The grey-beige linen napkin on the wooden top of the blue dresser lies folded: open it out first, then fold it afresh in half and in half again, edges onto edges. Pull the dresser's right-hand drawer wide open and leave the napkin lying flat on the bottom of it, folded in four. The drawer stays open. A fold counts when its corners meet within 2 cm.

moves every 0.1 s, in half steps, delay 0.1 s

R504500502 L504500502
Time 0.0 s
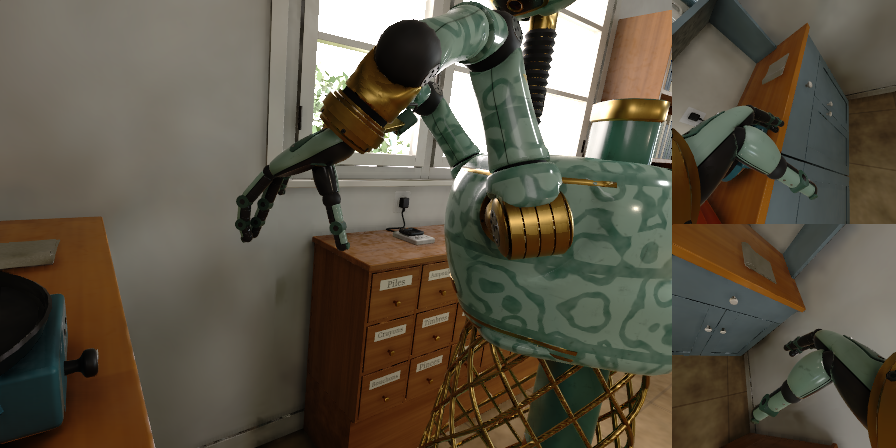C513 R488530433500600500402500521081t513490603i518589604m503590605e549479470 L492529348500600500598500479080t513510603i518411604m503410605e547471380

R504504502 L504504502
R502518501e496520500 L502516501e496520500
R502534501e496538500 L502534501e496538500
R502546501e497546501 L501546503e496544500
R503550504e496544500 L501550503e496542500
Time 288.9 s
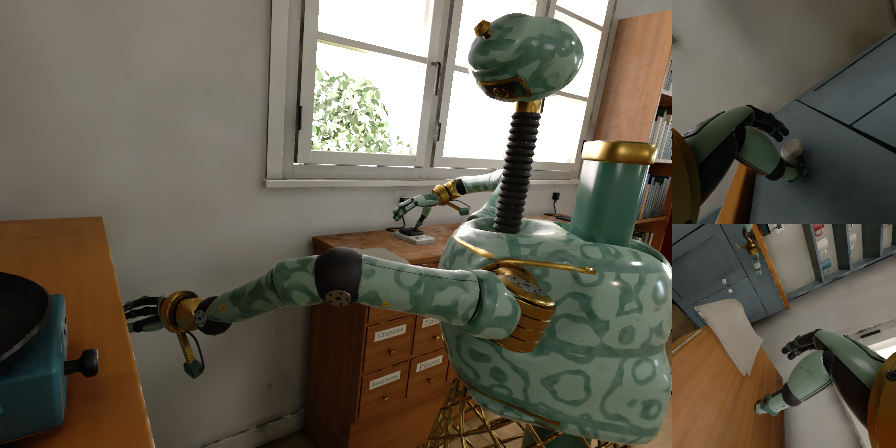C513 R559562536452586515418462458072t513497604i518582605m504582605e615524491 L416584398405526486515500401045t514490605i517432605m503431605e505545363

Lt498501499
R495500496 L495506496500500500500
L495504496
Lt498502500
Lt499496501i500504500m500504500
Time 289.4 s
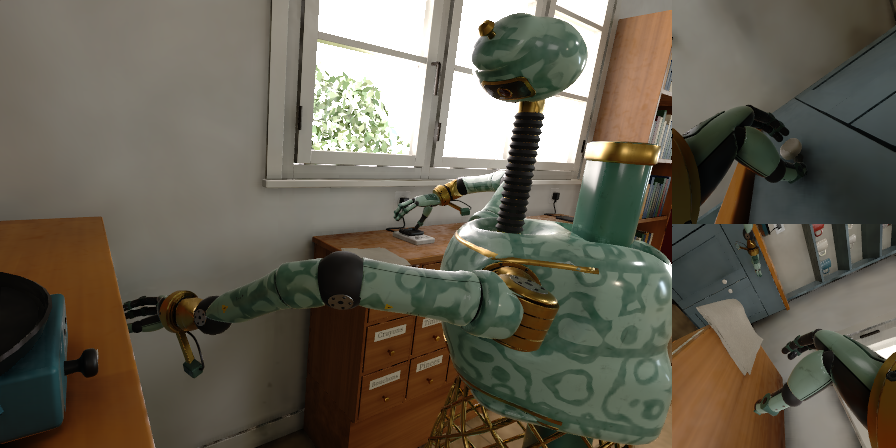C513 R560562536452586515418462458072t513497604i518582605m504582605e615524491 L415584397405526484516500401045t514489604i517432605m503431605e505547364

Lt499495501i500505500m500505500
R497500496
Lt499496500i500505500m500505500
L499500497t499497500i500505500m500505500
R501500498 Li500505500m500505500
Lt499498500i500505500m500505500
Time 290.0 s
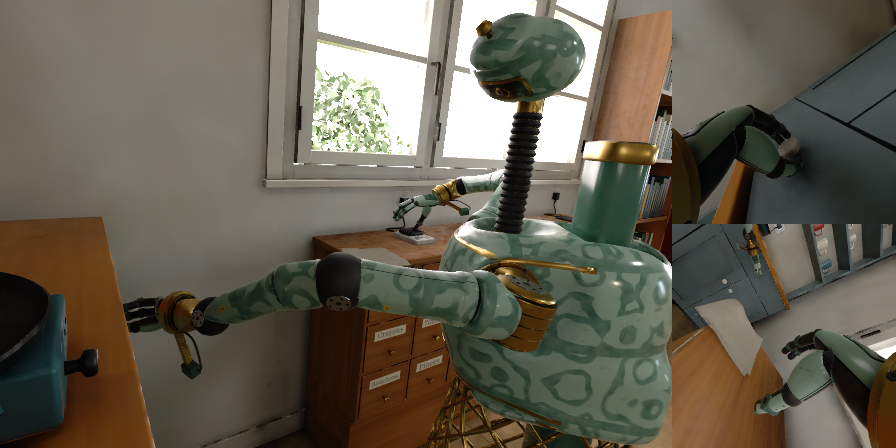C513 R559562536452586515418462458072t513497604i518582605m504582605e615524491 L415585397405526485516500401030t514481604i517438605m504438605e505547363

Lt499498500i500505500m500505500
Li500505500m500505500
Lt499498501i501500500m500505500
Lt500498501m500502500
Lt500497501i500499500m500499500
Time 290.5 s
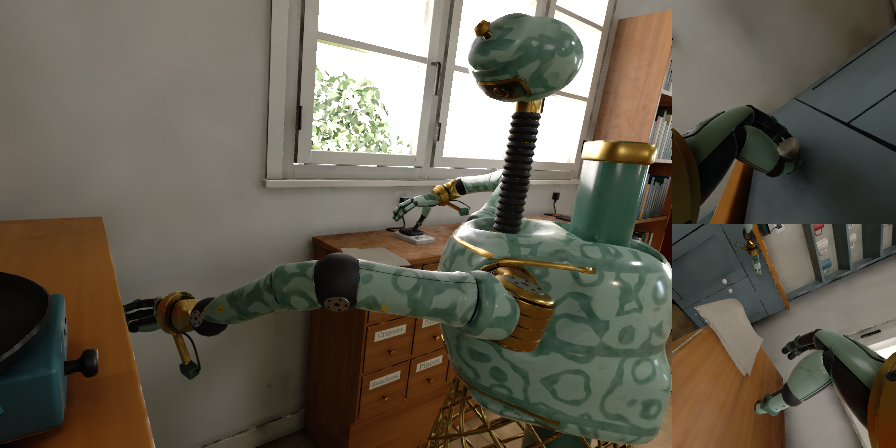C513 R559562536452587515418462458072t513497604i518582605m504582605e615524491 L414585397405526485515500401021t513478604i518444606m504445605e505547363

Lt500494499i499507499m500503499
Lt501482493i499516495m500508496
Lt503471486i499524491m500513494
Lt503469484i499524490m501513494
Lt503469485i499524490m501513495
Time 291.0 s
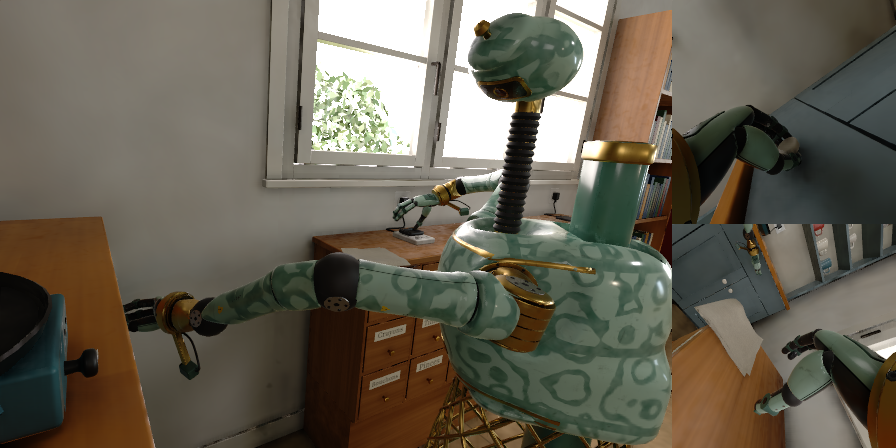C513 R559562536452587515418462458072t513497604i518582605m504582605e615524491 L414585397405526485515500401016t513475604i518445605m503446605e505547363

hold
hold
hold
hold
hold
hold
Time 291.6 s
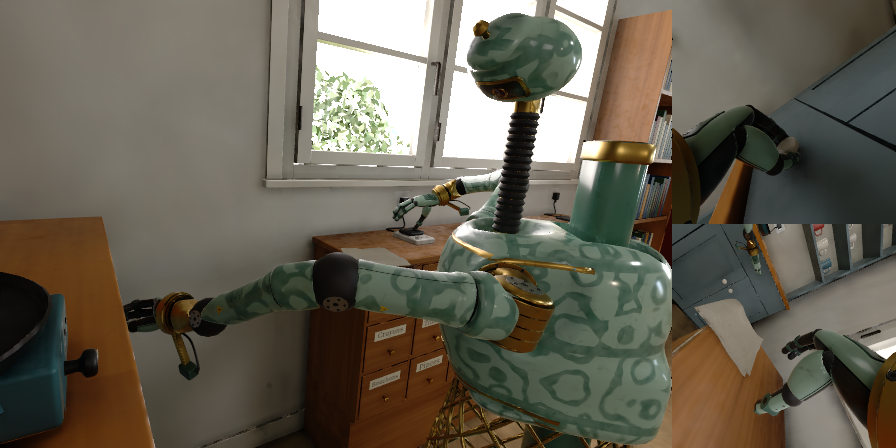C513 R559562536452586515418462458072t513497604i518582605m504582605e616524491 L414585397405526485515499401015t513474604i514445605m503447605e505547363

hold
L510498502
L515498505
L525496512
L539496520
L554496532
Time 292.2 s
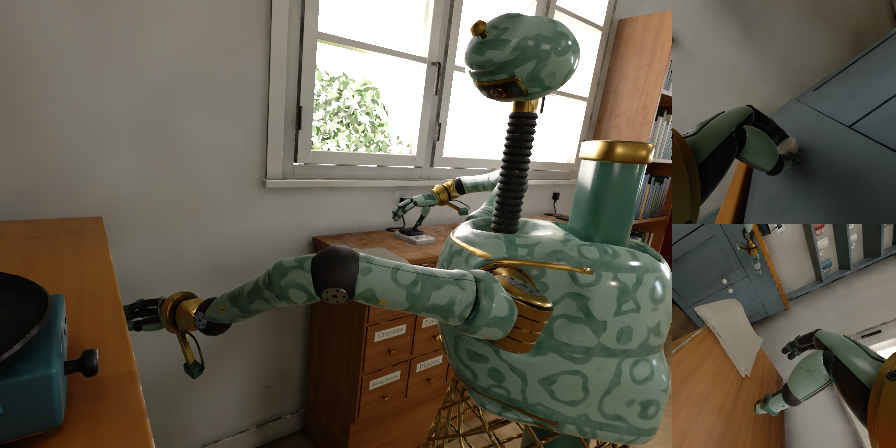C513 R558562535452587515418462458072t513497604i518582605m504582605e616524491 L416585399405526485515500401016t512474604i514445605m503447605e506544363

L565496539
L574496545
L577498547
L581498549
L581498549
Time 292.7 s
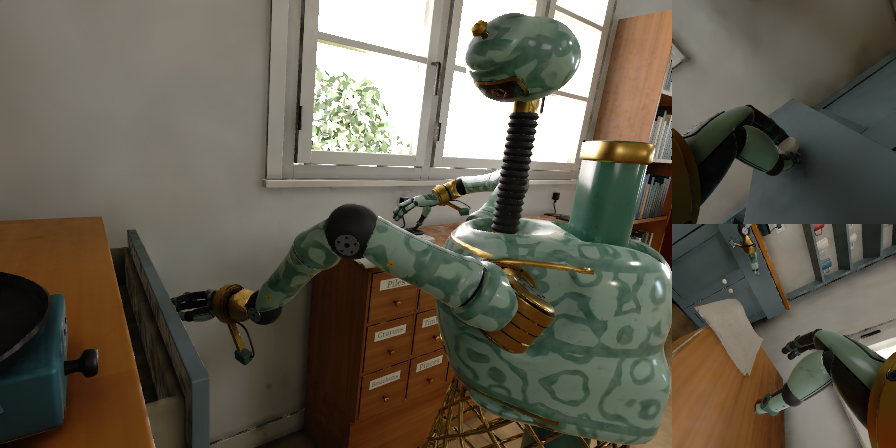C513 R559562536452586515418462458072t513497604i518582605m504582605e616524491 L434585410405526485515500401016t513475604i514445605m503447605e509532370

L581498549
L581498549
L581498549
L579498548
L575498546
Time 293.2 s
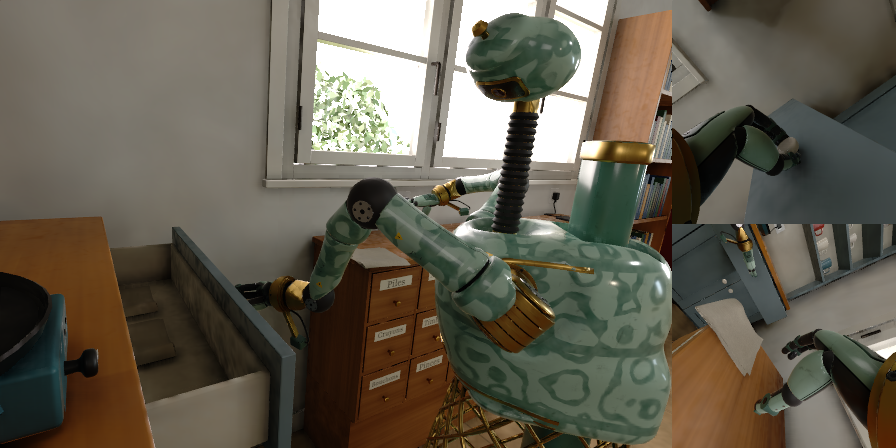C513 R559562536452587515418462458072t513497604i518582605m504582605e616524491 L455585424405526485515499401016t513474604i514445605m503447605e516524383

L571498542
L563498536
L555498533
L547498526e514502522
L540498523e505506513
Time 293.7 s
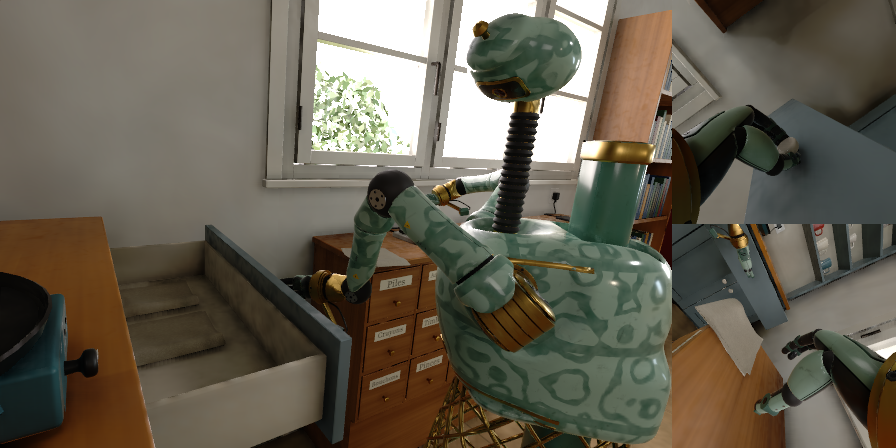C513 R559562536452586515418462458072t513497604i518582605m504582605e616524491 L471585434405526485515499401016t513474604i514445605m503447605e524522393

L532498517
L525498512
L518498508e500504504
hold
hold
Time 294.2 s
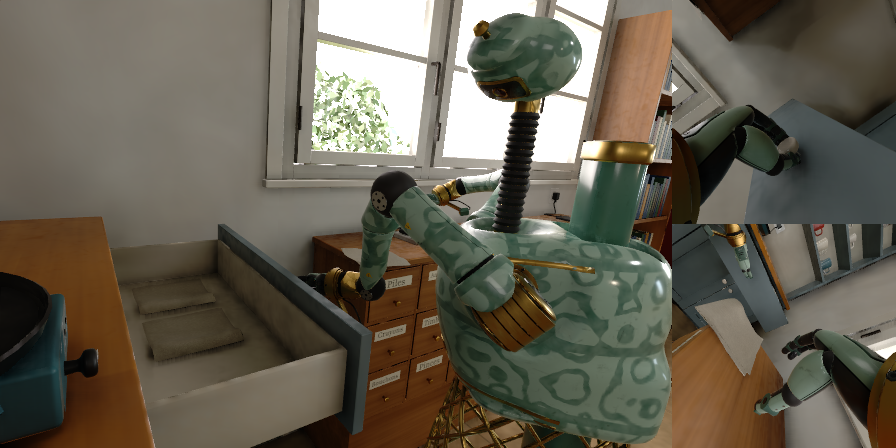C513 R559562536452586515418462458072t513497604i518582605m504582605e616524491 L477585438405526485515499401015t513474604i514445605m503447605e525522396

hold
L504498500t502483494i502513496m501506497
L506498501t501500500i500501500m500501500e491506496
Lt500501500i499498500m500499500e486508491
Lt500502500i499497500m500497500
L507500499t499503500i499496500m500496500e491508496
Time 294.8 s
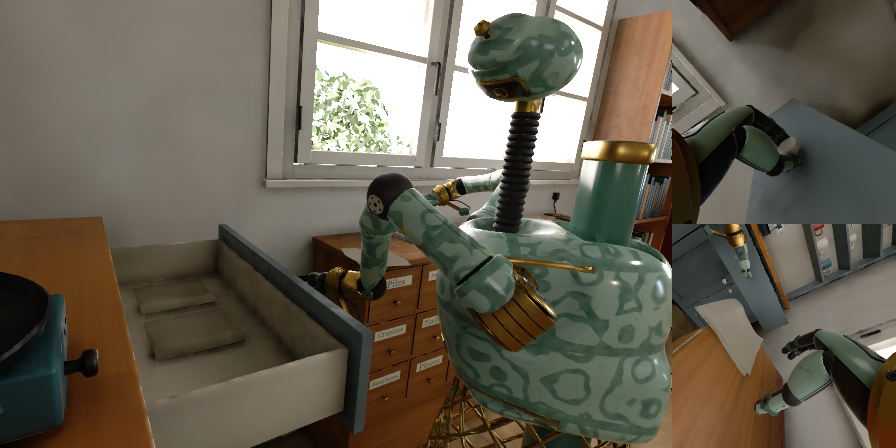C513 R559562536452586515418462458072t513497604i518582605m504582605e616524491 L478585438405526485515500401020t513477604i514443606m503446606e523523394

Lt499507500i500492500m500491500e488508492
L503500499t500514500i501488500m500488500
Li501491500m500489500e490508493
L502500501t500508500
L503498499t500503500i503499500e490508493
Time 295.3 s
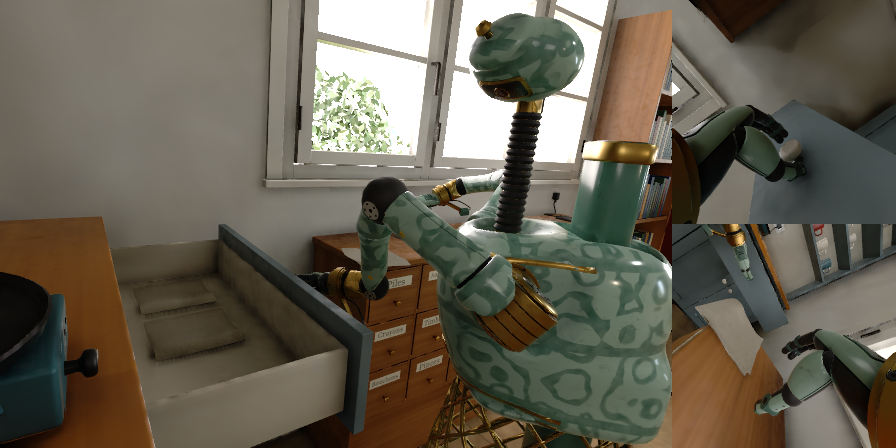C513 R559562536452586515418462458072t513497604i518582605m504582605e615524491 L479585439405526485515500401044t513489604i514431606m503433605e521525392

L513496500e487510490
L526494501500502500500e489508490
L543490502500512500500m501500500e493502488
L551488504500520500500t500499500e499492488
L534490503502516501500
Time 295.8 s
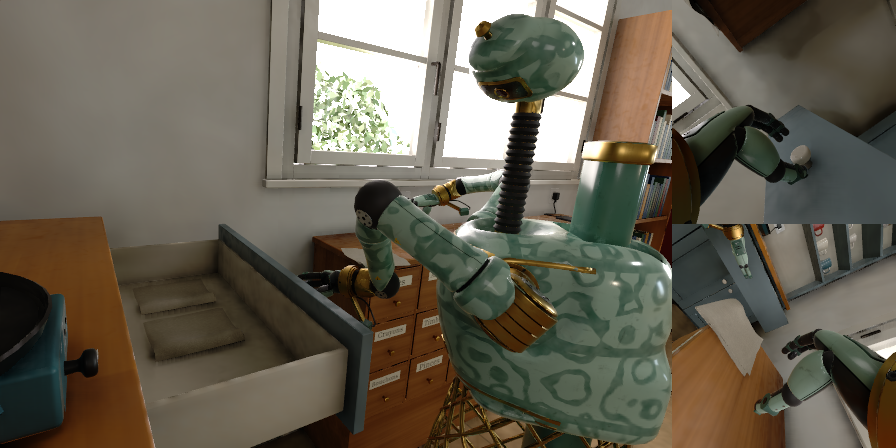C513 R559562536452586515418462458072t513497604i518582605m504582605e615524491 L486583440404526491509499400047t513491604i517431606m503431605e518526389

hold
R501500498 L501500498500500500500
hold
hold
R502498496 L501498498
R502488496e497490505 L501488498e501490503
